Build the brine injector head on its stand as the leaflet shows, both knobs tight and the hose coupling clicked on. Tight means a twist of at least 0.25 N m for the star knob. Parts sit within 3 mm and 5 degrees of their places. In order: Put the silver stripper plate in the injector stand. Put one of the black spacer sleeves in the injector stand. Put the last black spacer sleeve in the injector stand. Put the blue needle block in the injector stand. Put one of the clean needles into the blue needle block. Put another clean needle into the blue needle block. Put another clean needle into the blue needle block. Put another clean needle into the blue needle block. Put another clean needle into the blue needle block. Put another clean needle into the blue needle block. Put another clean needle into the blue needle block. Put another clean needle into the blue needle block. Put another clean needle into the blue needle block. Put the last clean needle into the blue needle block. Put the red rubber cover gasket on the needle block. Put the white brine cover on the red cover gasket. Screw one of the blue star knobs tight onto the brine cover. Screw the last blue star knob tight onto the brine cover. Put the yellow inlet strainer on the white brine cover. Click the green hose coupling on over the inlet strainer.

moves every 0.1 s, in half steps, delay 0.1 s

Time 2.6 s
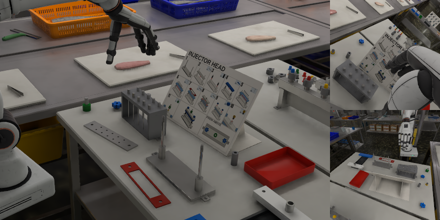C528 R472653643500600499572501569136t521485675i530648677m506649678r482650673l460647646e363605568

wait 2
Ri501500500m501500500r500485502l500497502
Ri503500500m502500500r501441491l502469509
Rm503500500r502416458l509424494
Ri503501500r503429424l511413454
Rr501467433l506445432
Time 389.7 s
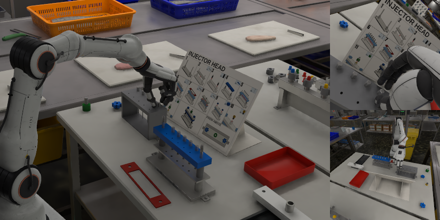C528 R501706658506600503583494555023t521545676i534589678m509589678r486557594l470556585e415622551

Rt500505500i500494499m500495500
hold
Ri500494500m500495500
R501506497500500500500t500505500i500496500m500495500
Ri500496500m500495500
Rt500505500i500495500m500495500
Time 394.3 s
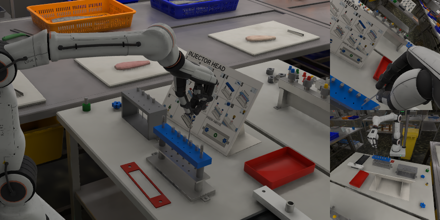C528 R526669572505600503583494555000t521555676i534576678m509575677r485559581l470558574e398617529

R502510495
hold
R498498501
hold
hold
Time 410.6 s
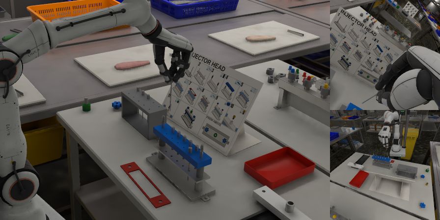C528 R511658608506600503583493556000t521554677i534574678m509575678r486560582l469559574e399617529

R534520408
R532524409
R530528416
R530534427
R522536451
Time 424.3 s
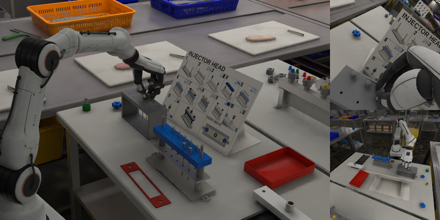C528 R490706675505600502583494555005t522553677i534578678m509579678r486557594l470556585e416625560

Rt500503499i499498499m500499499l500500499
Rt500507497i499497498m499499498r500501496l500500497
Rr500500496l501500496
Rt500508498i499496499m500497499r500500496
Rr500500496l501501496
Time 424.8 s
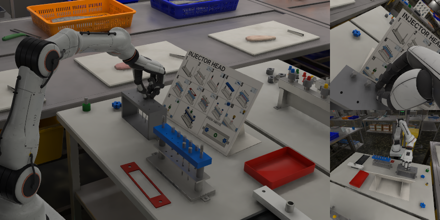C528 R490706675505600502583494555000t521555676i534576678m509577677r486557591l470556582e416625560

R501488497
R501472497r500501496l500501497
R501444497r500501496l500501497
R500416496
R502400495t501506498i499496498r500501497l500501497
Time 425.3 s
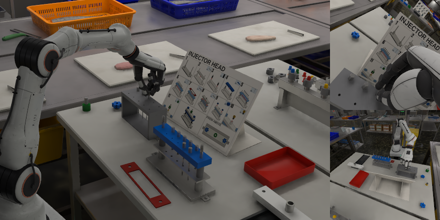C528 R490700675505600503583494555000t521555677i534575678m509576678r486558585l470557577e415624559

R503396497
R501402497r500502498
R499400498
R501406487
R508422469
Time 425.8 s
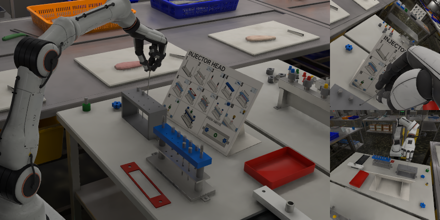C528 R491673675506600503583494555000t521555677i534575678m509576678r486560582l469558574e415624559

R515448445
R522470423500498500500
R527488406
R527492402
R526490400
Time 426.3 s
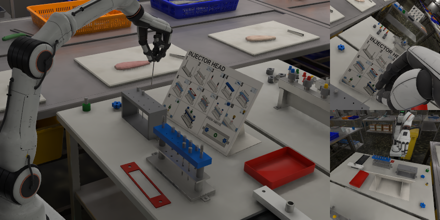C528 R495661659506600503583494556000t521555677i534575678m509576678r486560582l469558574e413621550

R525490403
R524492401
R526492398
R526490398
R527492398
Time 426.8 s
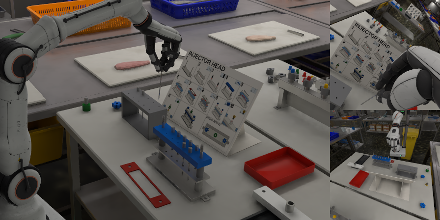C528 R503659632506600504583493556000t521555677i534575678m509576678r486560582l469558574e404618534

R527498402
R528510404
R528518404
R528524404
R527528408
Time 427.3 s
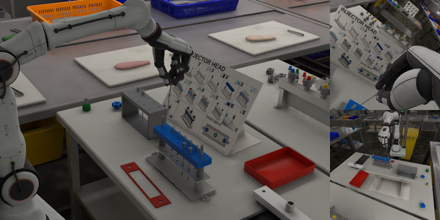C528 R510660605506600504583493556000t521555677i534575678m509576678r486560582l469558574e396617527

R526536415
R523540436
R517536459
R510526481
R502510495
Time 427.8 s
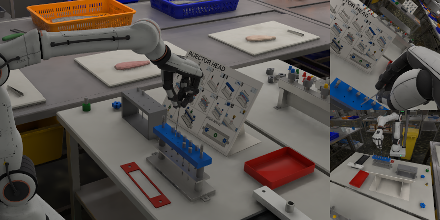C528 R517670586505600503583494556000t521555677i534575678m509576678r486560582l469558574e393618527

R499502498
hold
hold
hold
Rt502506498m499496498
R499500503
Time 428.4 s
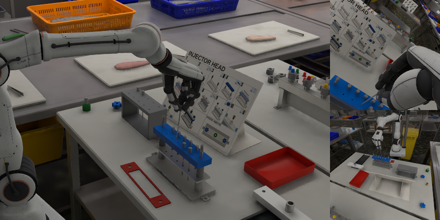C528 R518671585506600503583494556000t521555677i534575678m509576678r486560582l469558574e393618527

hold
Rt500507498m500498499
hold
hold
R499500498
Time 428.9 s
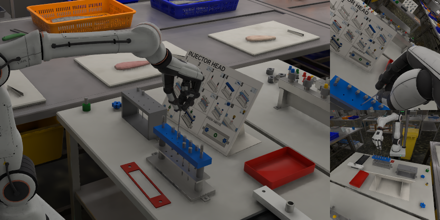C528 R517671586506600503583494556000t521555676i534575678m509575677r486560582l469558574e393618527

R499502496501500497500
R496504495502500493500
R494506496502500493500
R495506498502500495500
R497504499500500496500
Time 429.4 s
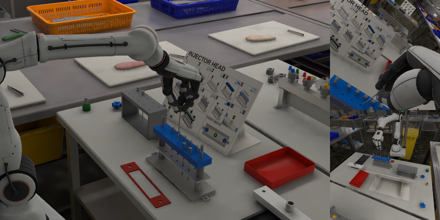C528 R517673585509600503583491556000t521555676i534575678m509575677r486560582l469558574e390618526

hold
hold
hold
R499500498
R497502499
hold
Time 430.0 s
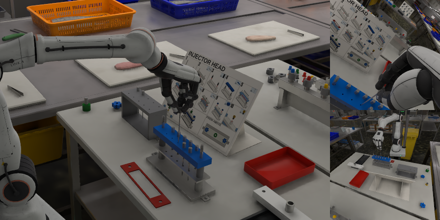C528 R517673585511599504582489556000t521555676i534575678m509575677r486560582l469558574e389618525

hold
hold
hold
R498498501
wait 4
R499502498
R500504500
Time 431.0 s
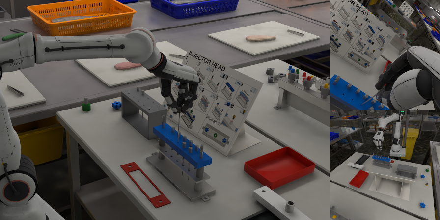C528 R516673585511599504582489556000t521555676i534575678m509575677r486560582l469558574e388618525

R500506500
R498506501
hold
R499500498
hold
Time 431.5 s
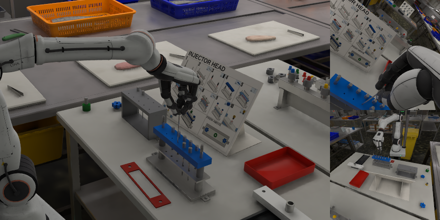C528 R516675585511599504582489556000t521555676i534575678m509575677r486560582l469558574e388618525

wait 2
R500506500
R500516500
R500532500
R499544498
R499548498
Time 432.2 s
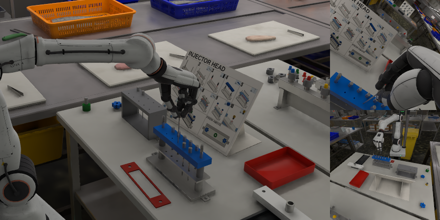C528 R517679585511599504582489556000t521555676i534575678m509575677r486560582l469558574e388618525

R500544500
R500536500
R498524501
R497510499
hold
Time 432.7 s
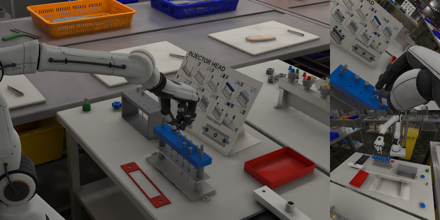C528 R517690585511599504582489556000t521555676i534575678m509575677r486560582l469558574e389618525

hold
hold
R499504498
R501510497
R501516497
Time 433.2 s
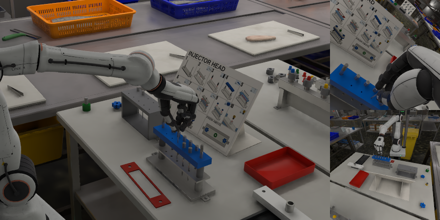C528 R516690585511599504582489556000t521555676i534575678m509575677r486560582l469558574e389618525

R499522498
R499526498
R500526500
R500520500
R500510500
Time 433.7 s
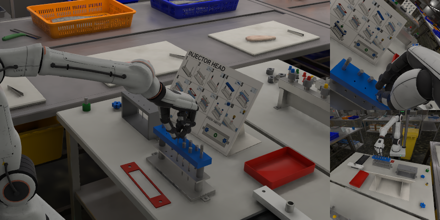C528 R517697585511599504582489556000t521555676i534575678m509575677r486560582l469558574e390618526

R499504498
hold
hold
Rt501505499i499497499m500498499
Rt500502500i500499500m500499500
Rt500499500i500501500m500501500
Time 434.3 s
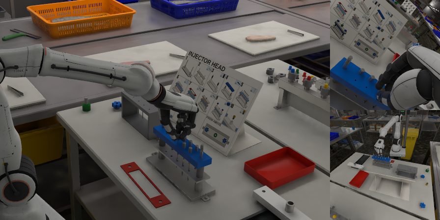C528 R517698585511599504582489556000t521555676i534575678m509575677r486560582l469558574e390618526

Rt500499500i500501500m500502500
Rt500498500i500502500m500502500
Rt500497500i500503500m500503500
Rt500494500i500507500m500507500r500499502l500499502
Ri500507500r500500504l500500504
